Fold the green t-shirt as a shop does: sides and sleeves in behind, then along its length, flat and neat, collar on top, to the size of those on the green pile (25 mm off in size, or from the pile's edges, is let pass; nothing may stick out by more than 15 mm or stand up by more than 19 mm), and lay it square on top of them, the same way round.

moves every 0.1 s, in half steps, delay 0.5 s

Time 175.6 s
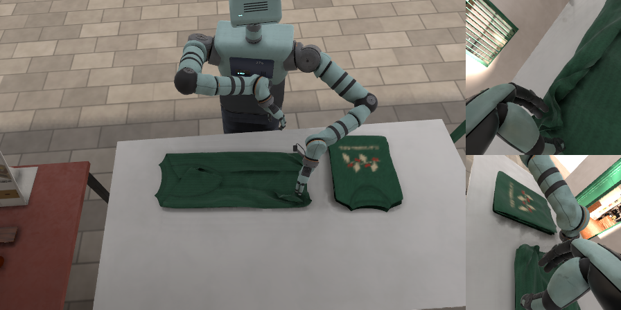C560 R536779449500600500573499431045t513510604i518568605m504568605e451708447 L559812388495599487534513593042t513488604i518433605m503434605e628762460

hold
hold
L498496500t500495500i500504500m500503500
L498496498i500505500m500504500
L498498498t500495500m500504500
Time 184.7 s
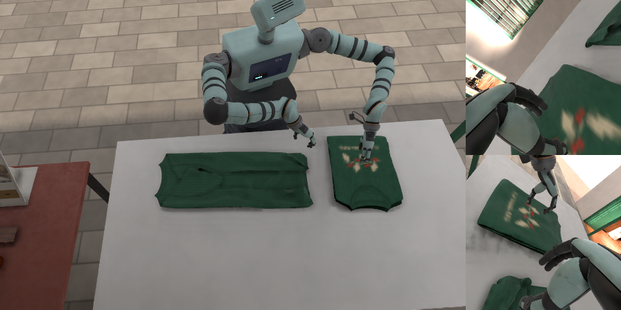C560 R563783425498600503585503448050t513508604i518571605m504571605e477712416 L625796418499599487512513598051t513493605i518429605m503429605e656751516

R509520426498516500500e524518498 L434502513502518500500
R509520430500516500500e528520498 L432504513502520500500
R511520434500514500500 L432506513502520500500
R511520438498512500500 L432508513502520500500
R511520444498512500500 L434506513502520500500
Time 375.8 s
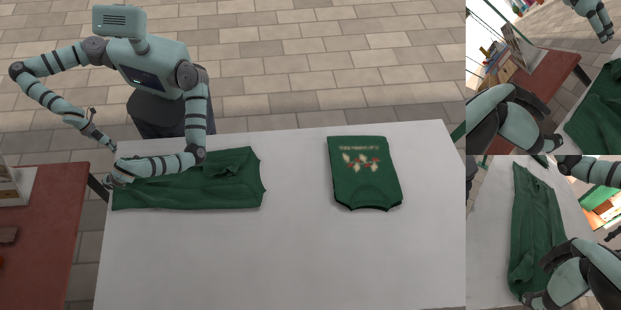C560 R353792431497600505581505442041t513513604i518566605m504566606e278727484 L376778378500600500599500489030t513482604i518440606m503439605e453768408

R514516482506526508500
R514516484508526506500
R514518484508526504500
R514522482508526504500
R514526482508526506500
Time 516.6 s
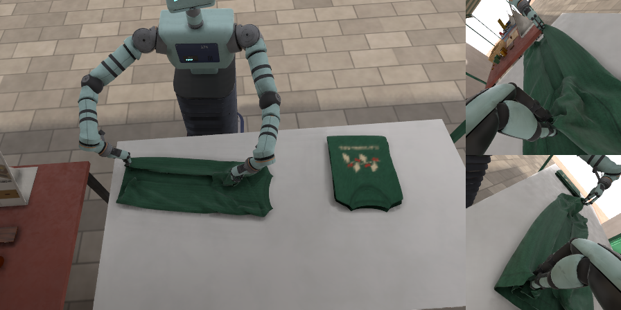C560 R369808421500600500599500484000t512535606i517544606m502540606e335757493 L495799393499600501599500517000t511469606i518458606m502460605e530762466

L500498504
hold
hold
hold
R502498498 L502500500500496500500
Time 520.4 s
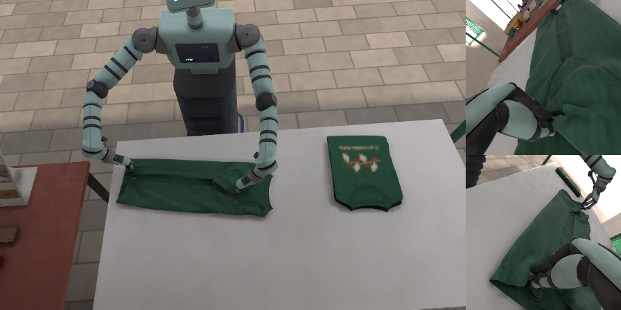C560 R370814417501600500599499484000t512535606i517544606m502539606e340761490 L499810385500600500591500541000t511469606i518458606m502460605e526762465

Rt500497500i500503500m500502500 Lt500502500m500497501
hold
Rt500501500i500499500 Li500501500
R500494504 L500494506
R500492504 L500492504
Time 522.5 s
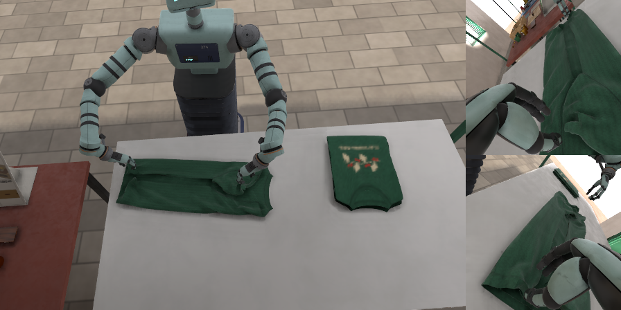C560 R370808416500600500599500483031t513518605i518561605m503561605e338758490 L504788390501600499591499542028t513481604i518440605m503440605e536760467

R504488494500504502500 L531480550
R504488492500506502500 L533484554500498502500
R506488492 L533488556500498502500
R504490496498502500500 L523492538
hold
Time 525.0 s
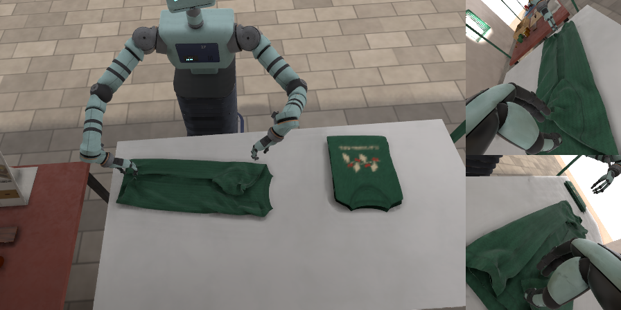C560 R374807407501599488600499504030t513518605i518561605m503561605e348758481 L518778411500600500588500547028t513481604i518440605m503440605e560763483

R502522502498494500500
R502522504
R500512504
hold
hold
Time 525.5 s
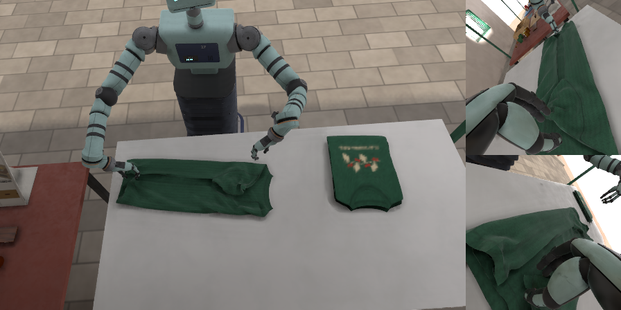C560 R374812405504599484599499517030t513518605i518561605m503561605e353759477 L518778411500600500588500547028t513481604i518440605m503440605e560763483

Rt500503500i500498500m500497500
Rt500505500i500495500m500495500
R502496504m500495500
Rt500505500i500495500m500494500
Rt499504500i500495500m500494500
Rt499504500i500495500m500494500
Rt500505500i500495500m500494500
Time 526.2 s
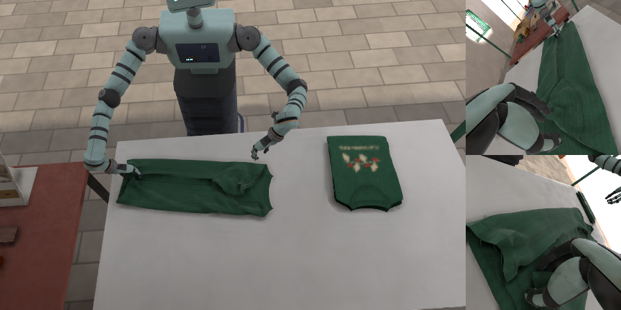C560 R375816405504599483598499519030t513518605i518561605m503560605e356761476 L518778411500600500588500547028t513481604i518440605m503440605e560763483

Rt500505500i500495500m500494500
Rt500505500i500495500m500494500
Rt500505500i500495500m500494500
R502496502t500505500i500495500m500494500
Rt500505500i500494500m500494500
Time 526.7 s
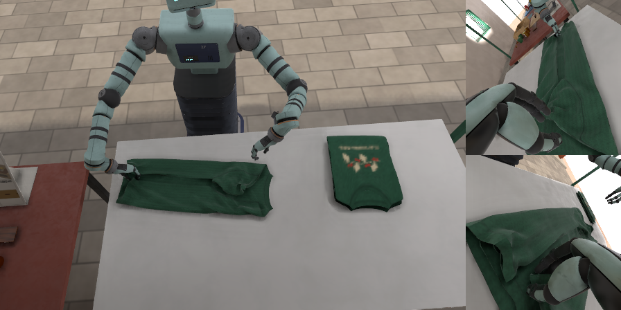C560 R375816405504599483598499518015t513525605i518553605m503552606e356761476 L518778411500600500588500547028t513481604i518440605m503440605e560763483

Rt500506499i500494499m500494499
Rt500508499i500493498
R502498504t500507499i500496499m500496498
Rt501511497i499494498m501495497
R502496502t501515495i499491497m501493497
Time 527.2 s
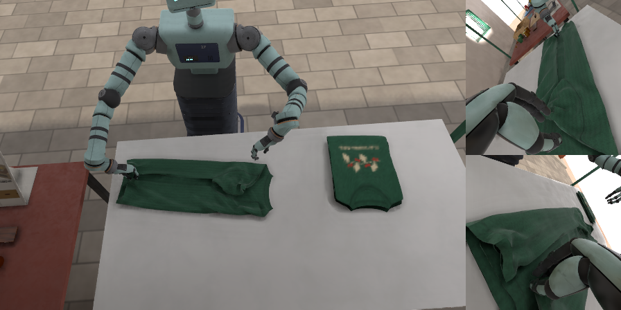C560 R375816404504599483598499518001t513531605i518546606m503543606e356761476 L518778411500600500588500547028t513481604i518440605m503440605e560763483

Rt501516494i499490496
R502496504i499490496m501493496
Rm501493496
hold
R502496502
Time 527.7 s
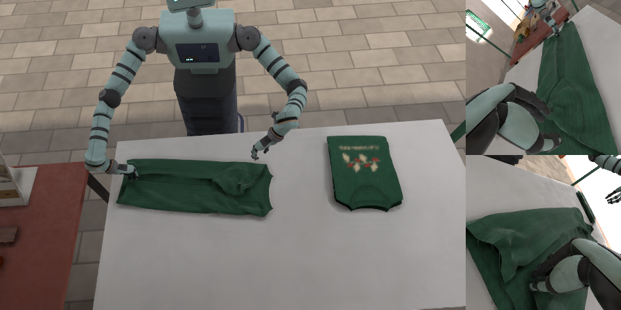C560 R375816404504599483598499518000t513531606i518544606m503541607e356761476 L518778411500600500588500547028t513481604i518440605m503440605e560763483

hold
hold
hold
hold
Rt502521492i498488495m500491495
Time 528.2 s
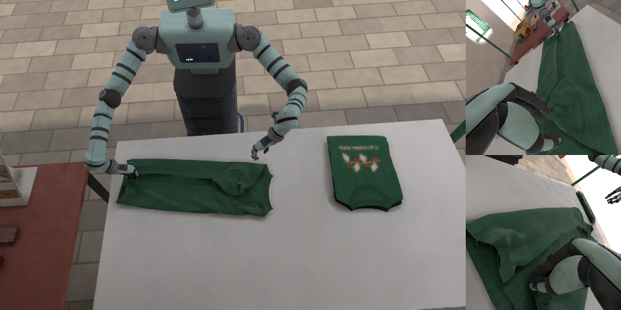C560 R375816404504599483598499518000t513531606i518542605m504541607e357761476 L518778411500600500588500547028t513481604i518440605m503440605e560763483

Rt502525490i498486494m501490494
R496494506
R492490508m503491495
R490490508
R492490506
R492488506
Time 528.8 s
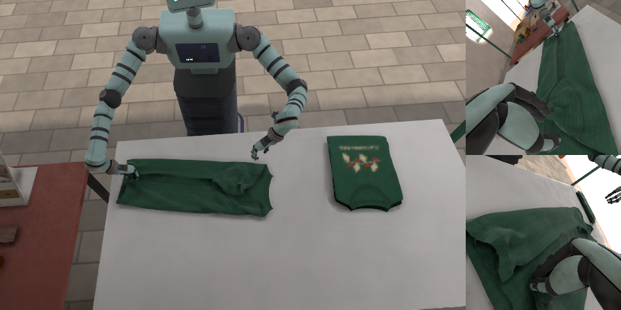C560 R376816404504599483598499519000t512531606i517542605m502541607e357761475 L518778411500600500588500547028t513481604i518440605m503440605e560763483

R492488506
R496492506
hold
hold
R500496504
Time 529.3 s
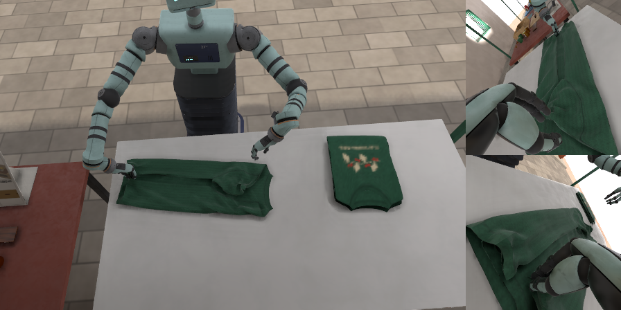C560 R374815405504599483598499519000t512531606i517542605m502540606e355761476 L518778411500600500588500547028t513481604i518440605m503440605e560763483

R498496504500498500500
R492494506
R488494508498496502500
R488494510498494502500
R488496510
R488496510500496500500
R488496510500494500500
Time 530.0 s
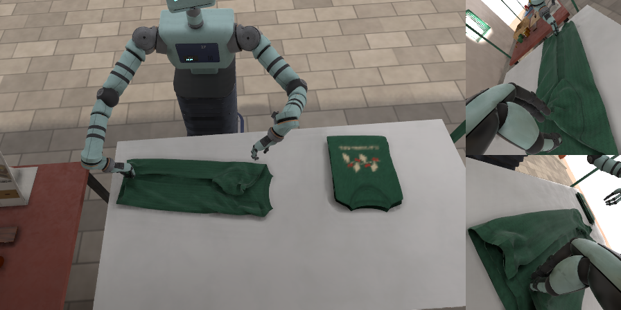C560 R372814405504599483598499519000t512531606i517542605m502540606e355760477 L518778411500600500588500547028t513481604i518440605m503440605e560763483

R488496510500494500500
R488498510500494500500
R488498510500494500500
R488498510500494502500
R488500512500494502500
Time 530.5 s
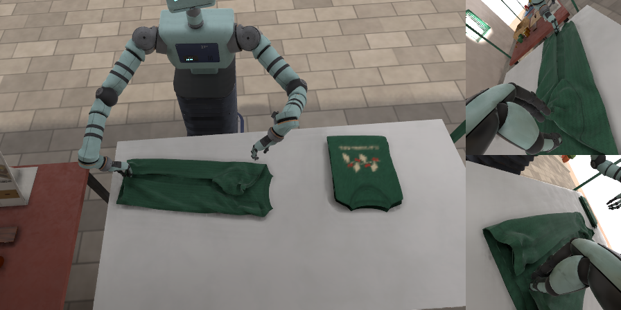C560 R369813407504598483597500523000t512531606i517541605m502540606e353760477 L518778411500600500588500547028t513481604i518440605m503440605e560763483

R490502512500494500500
hold
R500496504
hold
hold
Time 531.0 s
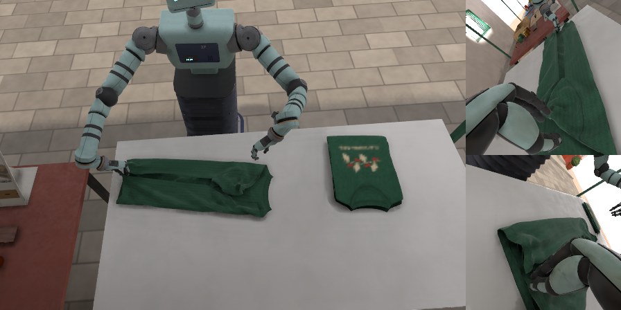C560 R366814408505598483596500529000t512531606i517541605m502540606e354759477 L518778411500600500588500547028t513481604i518440605m503440605e560763483

R502496500500504500500
R504496496500506500500
R506496494500506500500
R508496494500506500500
R508496494500506500500
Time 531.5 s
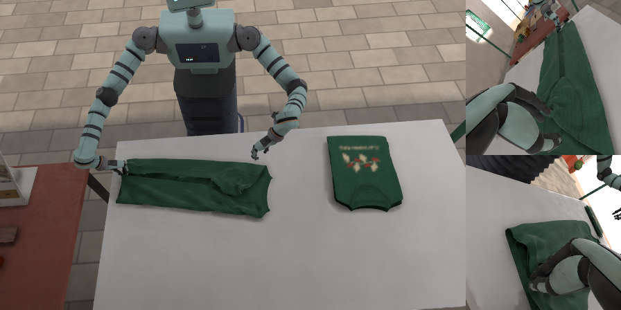C560 R364814409505598483595500531000t512531606i517541605m502540606e354759477 L518778411500600500588500547028t513481604i518440605m503440605e560763483

R506496494500506500500
R506498494498504500500
R508500496
R508500498
R506502500e554480471
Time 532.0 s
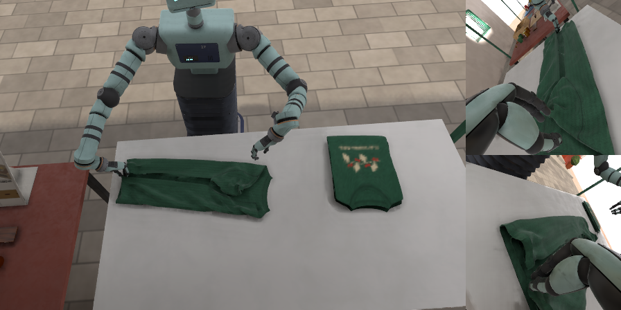C560 R365814407505599484596500527000t512531606i517541605m502540606e356758475 L518778411500600500588500547028t513481604i518440605m503440605e560763483

Re546482477
hold
hold
hold
hold
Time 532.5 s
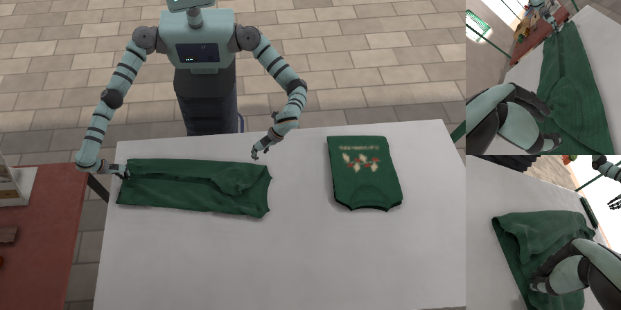C560 R367815404504598483597500524000t512531606i517541605m502540606e362757472 L518778411500600500588500547028t513481604i518440605m503440605e560763483

hold
R500494508500502500500t502522491i499489495m502494496
R498496506502504500500t501508496i500502500m501503498e490504506
R496496506500506500500t500493499i500514501m501518501e490506504
R496496508t500487499i501518501m501518500e494504504
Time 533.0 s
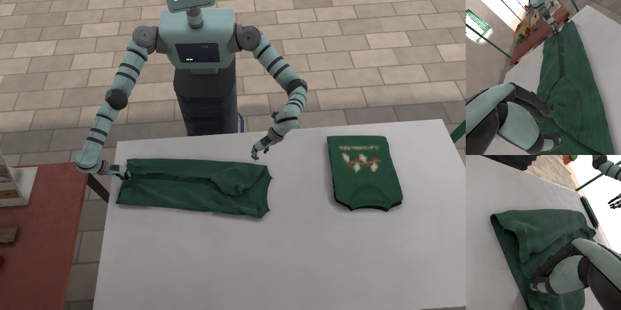C560 R367816404504598483597500524000t512531606i517541605m502540606e367754469 L518778411500600500588500547028t513481604i518440605m503440605e560763483

R496492508500504500500t500484499i501520499m502517499e492502504
R496492508500504500500t500489500i500511499m501508499e486506506
R498488506500502500500t500496500i500504499e486502506
R502482506e488498504
R498478508502504500500i500499500e480500510
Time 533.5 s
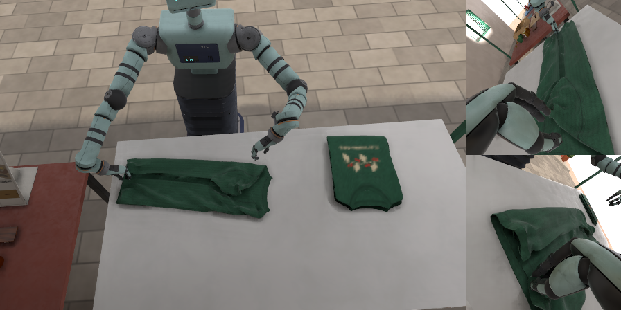C560 R366816403504599483598500521005t513531604i517547606m502549606e366755469 L518778411500600500588500547028t513481604i518440605m503440605e560763483

R496476510502510500500
R496478510502512500500
R498476508504512500500
R502478508504512498500
R504478510504512498500
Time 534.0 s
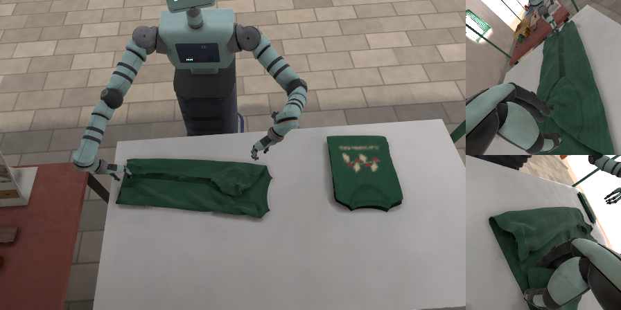C560 R365813403503599484598500519031t512518605i518561605m503561605e362755471 L518778411500600500588500547028t513481604i518440605m503440605e560763483

R502478512504512500500
R502476514504512500500
R504476516506510500500
R506478518506510500500
R506480520504512500500
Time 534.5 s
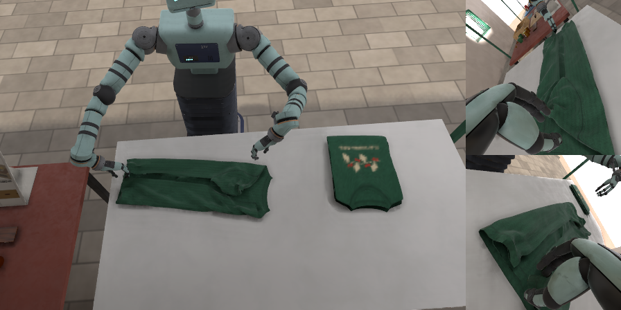C560 R364808405501599487600500508030t512518605i518561605m503561605e352756476 L518778411500600500588500547028t513481604i518440605m503440605e560763483

R506480518504512498500
R504486512
hold
hold
hold
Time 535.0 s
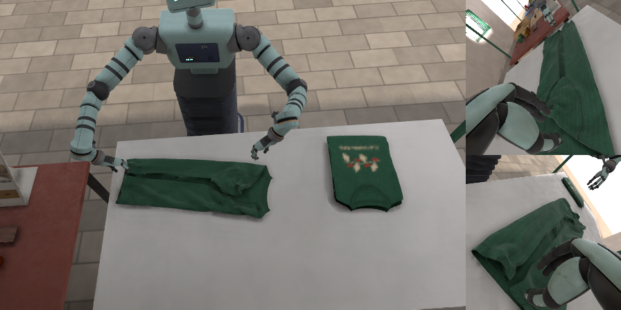C560 R365803408499600492600501497030t512518605i518561605m503561605e345754482 L518778411500600500588500547028t513481604i518440605m503440605e560763483

R504496504
R508496504 B501499498
R512496504500498500500 B502498496
R516498504 B504497495
R520498504500498500500 B505496494
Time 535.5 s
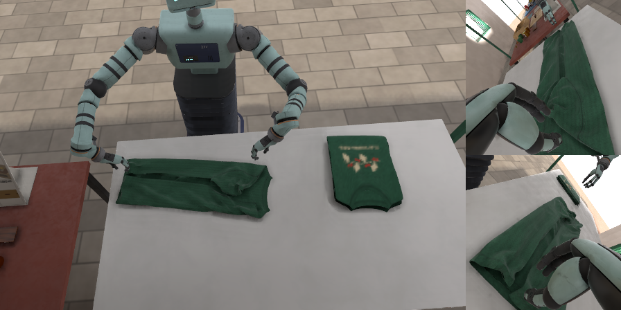C560 R366801410500600493600500493030t512518605i518561605m503561605e342754484 L518778411500600500588500547028t513481604i518440605m503440605e560763483

R526498504500496500500 B506495492
R532498506500496500500 B507494490
R536498505500496500500 B509494489
R540496507500494500500 B510493488
R546496505500494500500 B510492486
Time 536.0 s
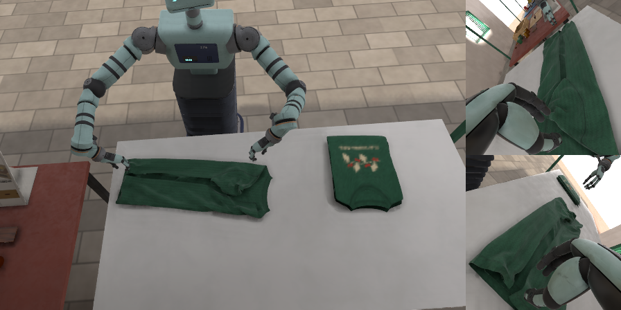C560 R367801410500600493600500493030t512518605i518561605m503561605e341754484 L515778409500600500589500546028t513481604i518440605m503440605e558763481

R546498505500494500500 B510491485
R548496509500494498500e512500488 B511491484
R552496509500494498500 B512491484
R554498507500494500500 B513490483
R556498507500492500500 B513490483
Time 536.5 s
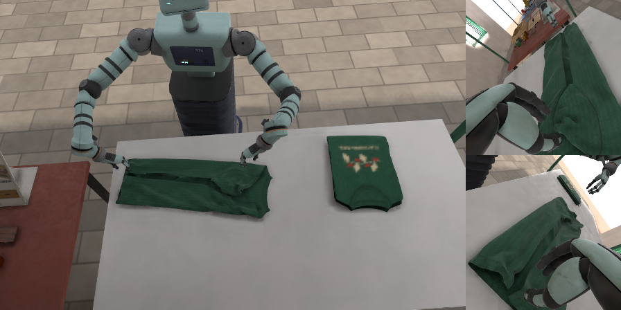C560 R367801410499600493600500493030t512518605i518561605m503561605e336755484 L505778402500600500591500542028t513481604i518440605m503440605e552763473

R556498507500492500500 B513490483
R556496509500492500500 B513490482
R554494509500494498500 B512490482
R554496507500494498500 B512490483
R552496509500494500500 B512490484
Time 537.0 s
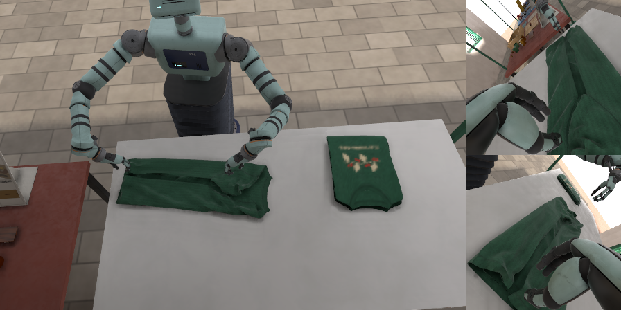C560 R367801410499600493600500493030t512518605i518561605m503561605e328755483 L490778393500600500593500536028t513481604i518440605m503440605e541763461

R550498507500494500500 B512491485
R548498505500494500500 B511492485
R546496505500494498500 B510492486
R542496507498494498500 B509492487
R534496508498496500500 B509493489
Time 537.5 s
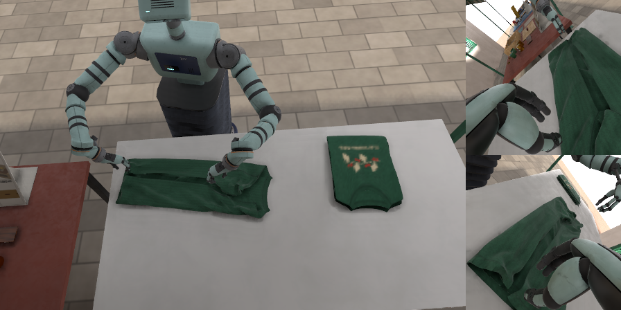C560 R367801410499600494600500493030t512518605i518561605m503561605e322757481 L474778384500600500595500530028t513481604i518440605m503440605e529763448

R530496508500496500500 B508494490
R528498506500496500500 B506495491
R524498504 B505496493
R518496504500498500500 B504497495
R512496504 B503498496
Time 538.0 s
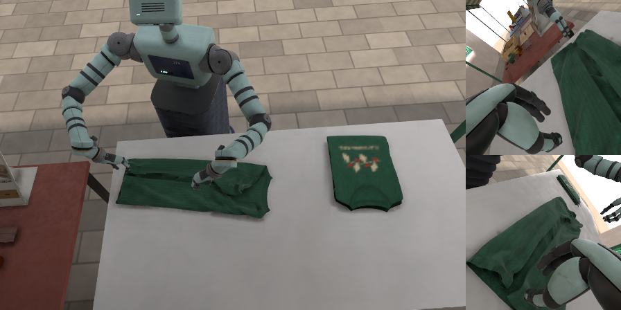C560 R367801410500600493600500493030t512518605i518561605m503561605e317758479 L460778377500600500597500525028t513481604i518440605m503440605e518763439

R506496504
hold
hold
R502496508500506500500t500497500i500503500m500503500 L474500504500496500500t500503500i500497500m500497500
R502498512502510498500t500492500i500508500m500508500 L448504505500492500500t500508500i500492500m500491500
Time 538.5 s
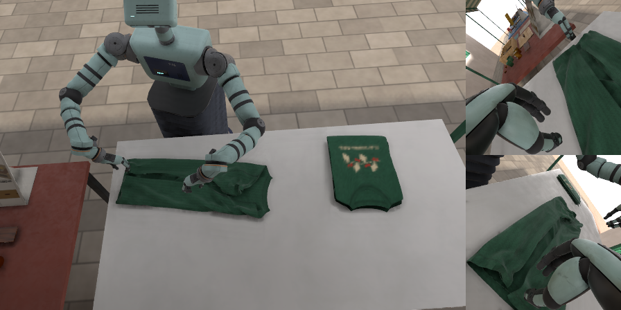C560 R367801409499600493600500493030t512518605i518561605m503561605e314759478 L452778374500600500598500522028t513481604i518440605m503440605e512763434

R498500512502512498500t500487500i500513500m500513500 L436504505500492500500t500514500i500487500m500486500
R498498512502514498500 L438506505500492500500i500489500
R500498514502514498500i500506500 L440506505498492500500
R502498514502512498500 L440506507498492502500
R502498514502512498500 L440508507500492502500
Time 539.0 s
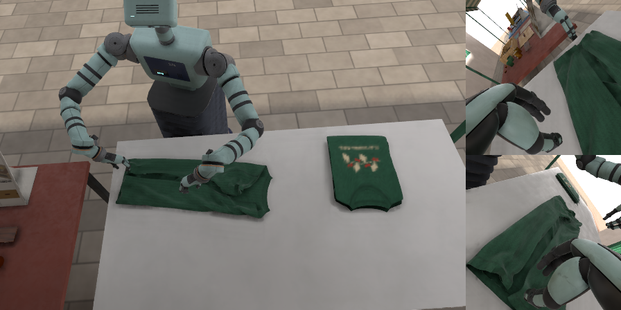C560 R367801410499600494599500490033t512517605i518562605m503562605e313759478 L448779374500600500597500524030t513482604i518439605m503439606e510763432

R500498514502512498500 L442508505500490500500
R500498512502512498500 L442510505498490500500
R500498512502512498500 L442510505498492502500e452514495
R502500514502512498500 L444512505500492502500
R502500514502514498500 L442512505500492500500
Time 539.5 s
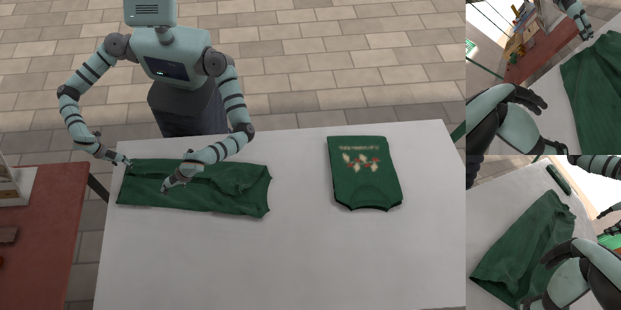C560 R367801413501600496598499478056t512505605i518574605m503574605e310759482 L431782375500600500595500531056t513495604i518427605m503426606e501765429

R502498514502514498500 L442512505498492500500
R500498512502512498500 L444512505498492500500
R500500512500512498500 L444514505500492500500
R502500514500512498500 L444514503500492500500
R500500514500512498500 L444514505500494500500
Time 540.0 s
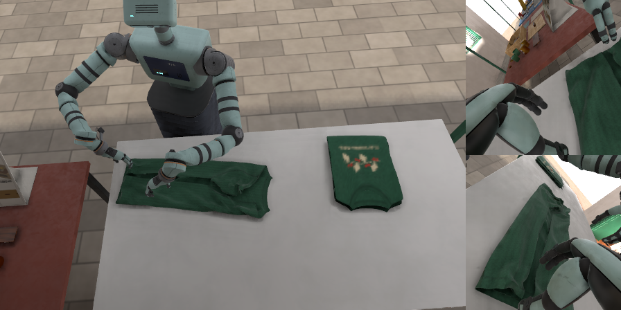C560 R368802417502600497594497466057t512505605i518574605m503574605e307759485 L415786376500600501592500539056t513495604i518427605m503426605e490767428

R500500514500512500500 L444514505500494498500
R502502514500512500500 L446518503500494498500
R502502512500514498500 L446520503500494498500
R500504512500514498500 L446522505500494498500
R500504514498512500500 L446520505500496498500
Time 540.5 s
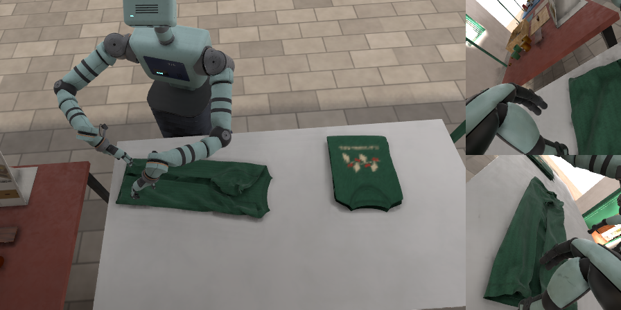C560 R368802420503600498589496455057t512505605i518574605m503574605e305760489 L399790377501600501589499546056t513495604i518427605m503426605e478768427

R500506514498512500500 L448522505500496498500
R500506514500514498500 L448522505500494498500
R500506514500512498500 L448524505500494500500
R500506514500512500500 L450526507500494500500
R500506514500514500500 L452526507500494498500
